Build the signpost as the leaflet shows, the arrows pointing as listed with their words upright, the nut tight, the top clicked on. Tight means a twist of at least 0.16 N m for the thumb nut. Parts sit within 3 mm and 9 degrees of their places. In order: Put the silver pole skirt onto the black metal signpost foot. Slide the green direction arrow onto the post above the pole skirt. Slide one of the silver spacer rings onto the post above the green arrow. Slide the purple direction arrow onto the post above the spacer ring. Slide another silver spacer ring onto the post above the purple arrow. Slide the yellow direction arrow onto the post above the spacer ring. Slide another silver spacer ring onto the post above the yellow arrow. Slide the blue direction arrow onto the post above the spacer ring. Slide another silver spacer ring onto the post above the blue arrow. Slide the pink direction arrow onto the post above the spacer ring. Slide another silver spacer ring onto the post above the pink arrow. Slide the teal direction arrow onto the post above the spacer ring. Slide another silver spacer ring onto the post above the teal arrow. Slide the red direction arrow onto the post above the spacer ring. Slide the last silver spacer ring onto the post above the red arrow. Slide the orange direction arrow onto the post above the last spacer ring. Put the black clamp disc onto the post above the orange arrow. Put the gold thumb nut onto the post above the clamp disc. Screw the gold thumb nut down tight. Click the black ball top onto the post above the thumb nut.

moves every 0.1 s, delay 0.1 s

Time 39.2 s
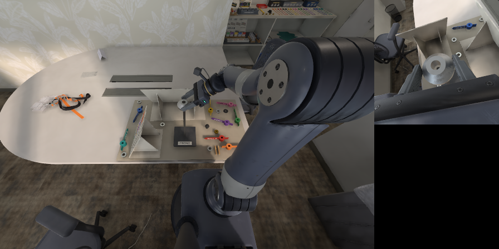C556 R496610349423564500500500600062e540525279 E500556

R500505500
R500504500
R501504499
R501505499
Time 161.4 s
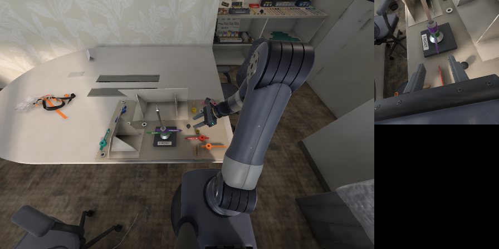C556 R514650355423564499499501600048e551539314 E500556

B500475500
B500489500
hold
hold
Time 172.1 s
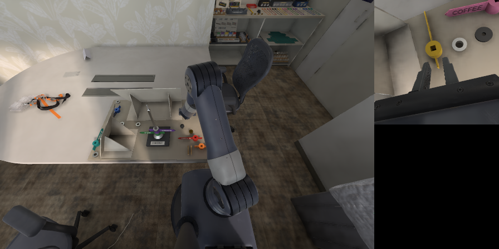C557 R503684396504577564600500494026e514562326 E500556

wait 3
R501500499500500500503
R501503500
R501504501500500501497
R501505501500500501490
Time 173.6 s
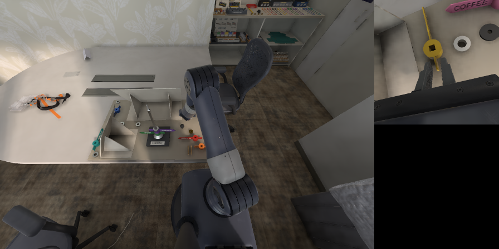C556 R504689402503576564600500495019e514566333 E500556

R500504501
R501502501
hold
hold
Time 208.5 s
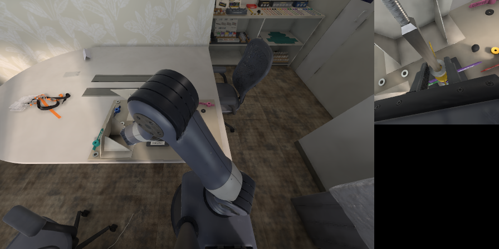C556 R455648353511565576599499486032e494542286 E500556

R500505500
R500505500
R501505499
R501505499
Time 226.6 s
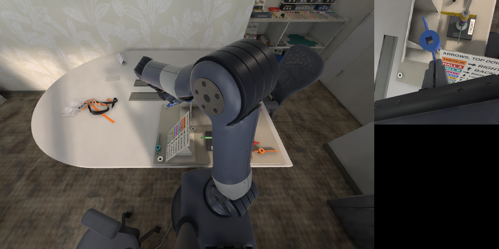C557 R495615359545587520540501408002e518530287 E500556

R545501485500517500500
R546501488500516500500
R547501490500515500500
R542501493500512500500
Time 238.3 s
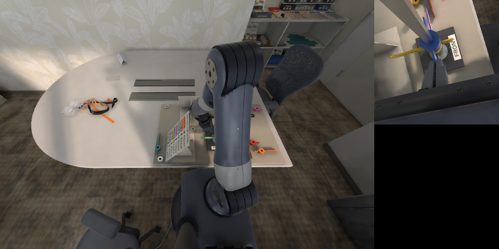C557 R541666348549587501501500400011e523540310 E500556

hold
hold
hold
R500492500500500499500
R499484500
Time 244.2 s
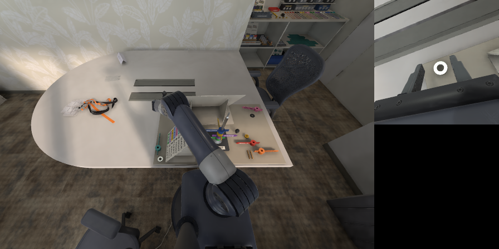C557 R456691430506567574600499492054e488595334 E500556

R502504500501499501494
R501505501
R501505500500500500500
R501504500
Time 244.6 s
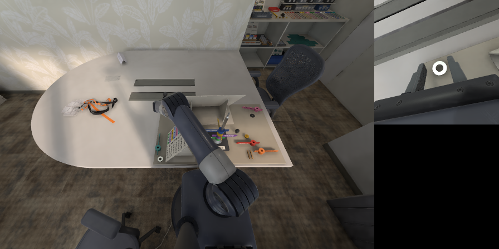C557 R456694430505567574600500493044e488597335 E500556

R501504501
R501505501
R501505501
R501504500
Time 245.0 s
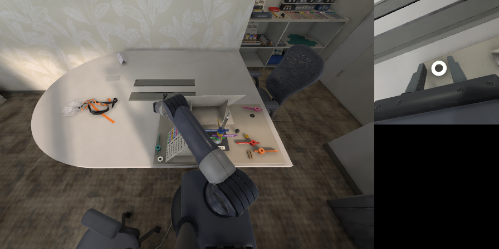C557 R457696431506567574600500492044e488600336 E500556

R501504500
R501504501
R501504501
R501504500
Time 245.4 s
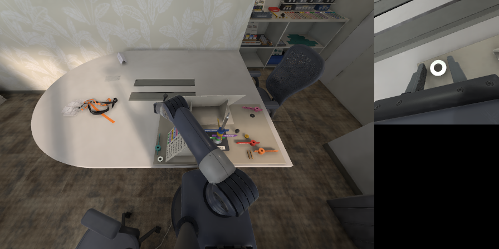C557 R457698431506567574600500492044e488602336 E500556

R501504500
R501502500
hold
hold
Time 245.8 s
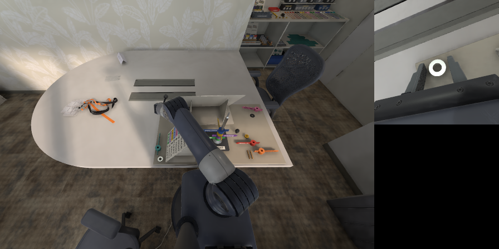C557 R457700432506567574600500492044e488603336 E500556

R501499499501500501460
R501499499501500501460
R501499499500500500461
hold
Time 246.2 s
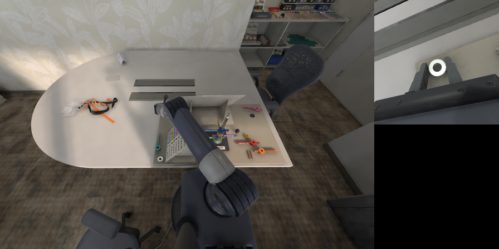C557 R457700432505567574600501492033e488603336 E500556

hold
hold
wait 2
R500492498
R500484496
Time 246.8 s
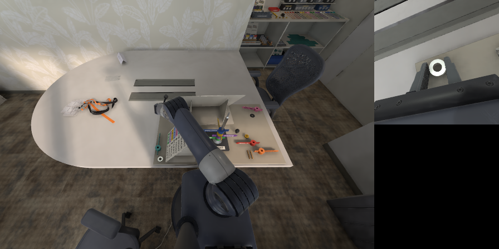C557 R457699431505567574600500492032e488602336 E500556

R500474494
R501468492
R502461489500502500500
R503457486500503500500
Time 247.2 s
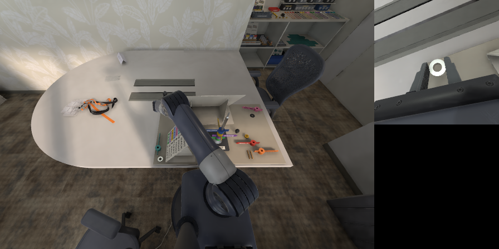C557 R457686428506567574600500492032e489590333 E500556

R503454484500504500500
R504454483500505500500
R504453483500505500500
R503454483500505500500
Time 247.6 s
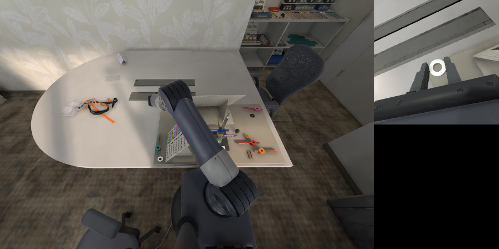C557 R458667421510566574599501485032e490573326 E500556

R503455483500505500500
R504456483499505499500
R503454483499505500500
R503454483500505500500
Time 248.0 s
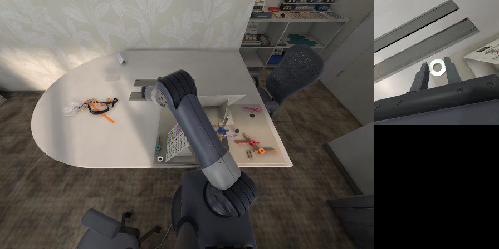C557 R459647414516567573598500478032e493560317 E500556

R504454483500505500500
R506456482500505500500
R511458480500506500500
R517460477500507500500
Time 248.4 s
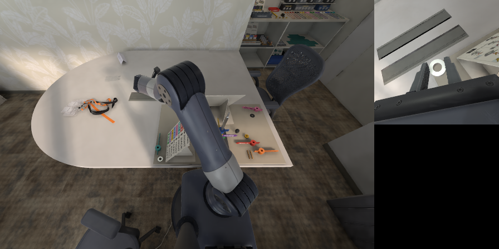C557 R461628407521567571596501471032e498549308 E500556

R525466473500508500500
R531474471500509500500
R536483470500510499500
R540490470500510499500
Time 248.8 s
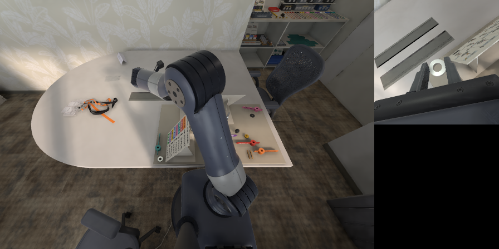C557 R473617395530567568591501459032e506539298 E500556

R541494471500510500500
R542495472500510500500
R543496472500510500500
R542497472499510500500
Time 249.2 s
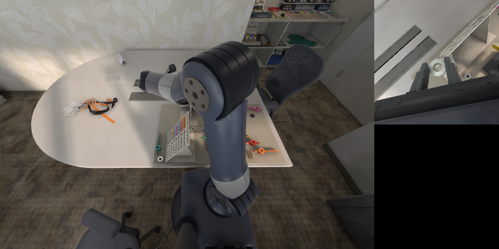C557 R491615382540567563584501446032e515532290 E500556

R542497472499510500500
R542496472500510499500
R542496472500510499500
R541496472500510500500
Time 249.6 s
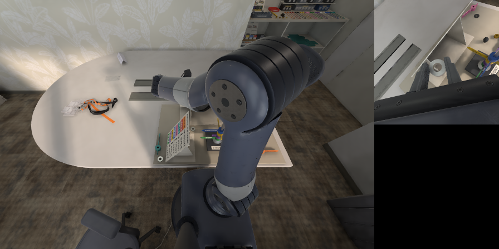C557 R509613370549567557576500435032e523528281 E500556

R542497472500510500500
R543497473500510500500
R544498475500509500500
R544499478499508500500
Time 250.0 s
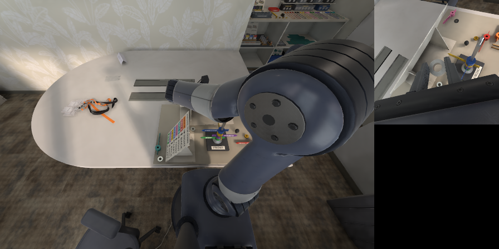C557 R527612359556567550566501425032e532525271 E500556

R545500481499507500500
R545500484500507499500
R541501486500506499500
R533502489500504500500
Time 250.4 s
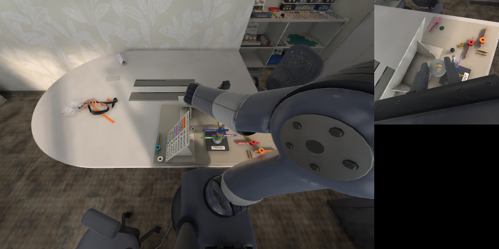C557 R546613352561567543558500419032e537524263 E500556

R525506492500503500500
R517510495
R508511498
R502509499
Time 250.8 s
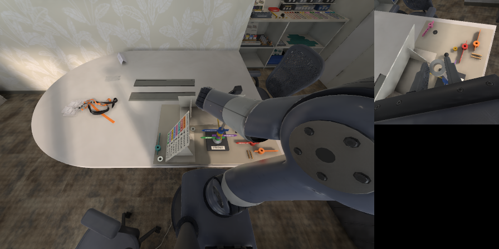C557 R554617349562567542556500417032e538524262 E500556

R500505499
hold
R501500500
hold
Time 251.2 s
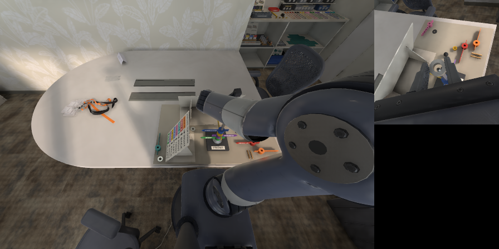C557 R554618349562567542556500417032e537524263 E500556

hold
R500502500
R500504500
R500506500500501500500
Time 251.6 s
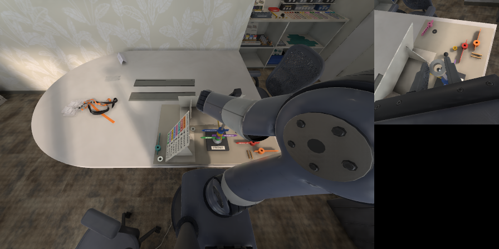C557 R554619349562567542556500417032e537524264 E500556

R500506500
R501506500
R501505500
R501504500
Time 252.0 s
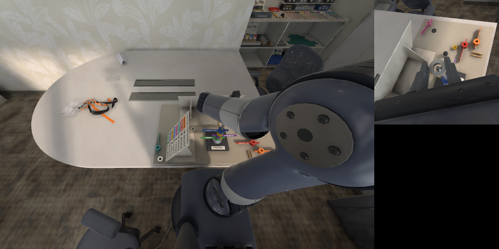C557 R554621349562567541555500417032e536524266 E500556

hold
R500501499
hold
hold
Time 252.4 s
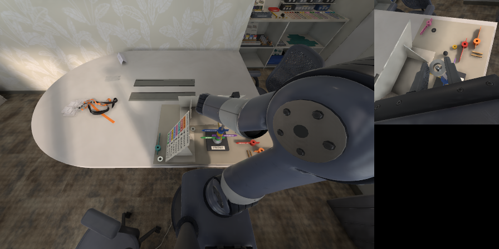C557 R554622349562567541555500417032e536524267 E500556

R501500500
hold
hold
R501501501
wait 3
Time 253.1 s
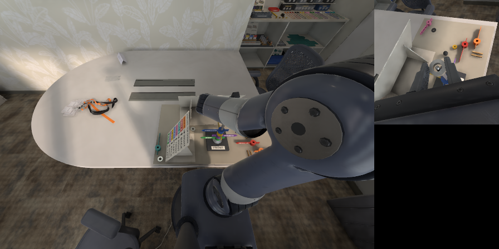C557 R554622349562567541555500417032e536525268 E500556

hold
R500501500
R500503500499500501500
R500504500
R500505500
R500505500
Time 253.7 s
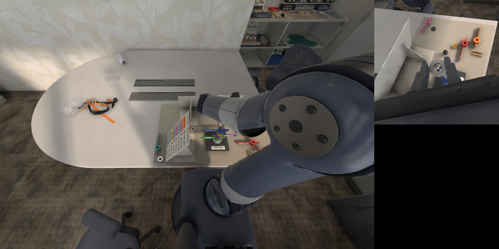C557 R553624349562568540555500417032e536525269 E500556

R500506500
R501506499
R501505499
R501505500
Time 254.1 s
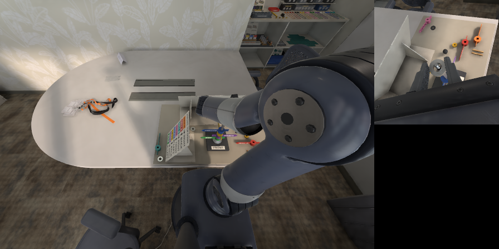C557 R553626349562568540555500417032e535525271 E500556

R500506500
R500506500
R500505500
R501505500
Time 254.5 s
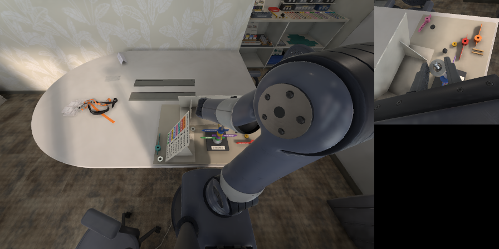C557 R553629349562568540555500417032e534525274 E500556

R501505500
R501505500
R500506499
R500506499
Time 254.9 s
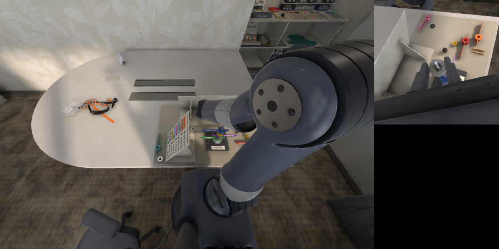C557 R553631349562568540555500417032e533526276 E500556

R501505500
R501505500
R501506500
R500506500
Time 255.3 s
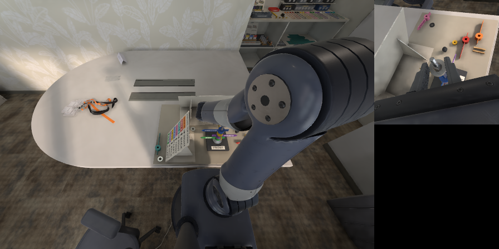C557 R553634349562568540555500417032e532526279 E500556

R500505500
R501505499
R501505499
R501505500
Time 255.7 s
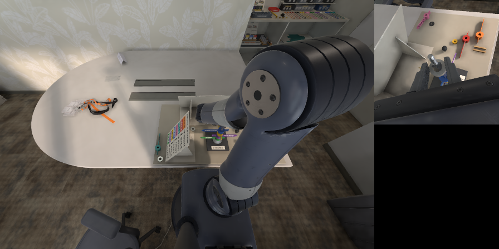C557 R553636349562568540555500417032e532527281 E500556

R500505500
R500506500
R500506500
R501505500
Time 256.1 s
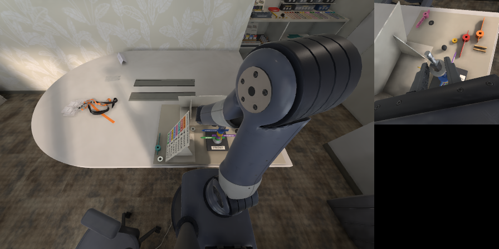C557 R553639349562568540555500417032e531527284 E500556

R501505500
R501505499
R500505499
R500505500
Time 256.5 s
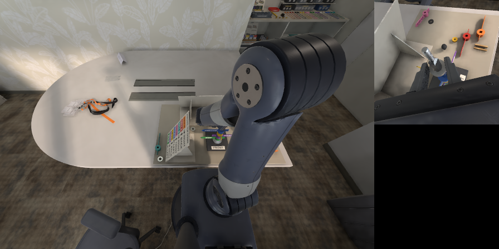C557 R553641349562568540555500417032e530528286 E500556

R501506500
R501506500
R501506499
R501505499
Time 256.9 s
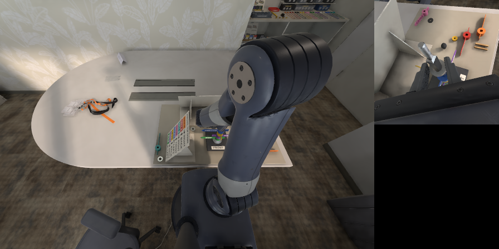C557 R553644350562568540555500417032e529529289 E500556

R501505500
R501505500
R500505499
R500505499
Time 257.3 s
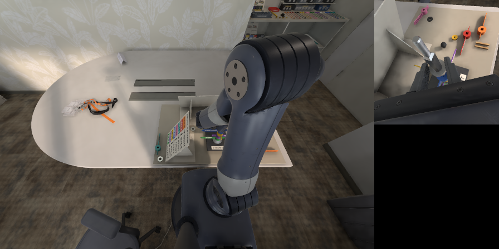C557 R554646350562568540555500417032e528530292 E500556

R501505500
R501506500
R501506499
R501505499
